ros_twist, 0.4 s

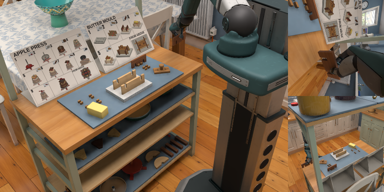R -189 -668 154, -55 -18 -81, 32 -95 -1, 5, tips 15 36 125, 21 56 126, 4 56 126. Base. Camera 868 706 961, -40 -70 -59, -85 52 -4

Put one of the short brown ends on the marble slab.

twist: {linear: {x: 0.004, y: -0.002, z: 0.000}, angular: {x: 0.00, y: 0.00, z: 0.00}}
gripper: {position: 0.000}
thumb: {thumb_x: 0.000, thumb_y: 0.000, thumb_z: 0.000}
index: {index_x: 0.000, index_y: 0.000, index_z: 0.000}
middle: {middle_x: 0.000, middle_y: 0.000, middle_z: 0.000}
cmd_vel: {linear: {x: -0.181, y: -0.011}, angular: {z: 0.305}}
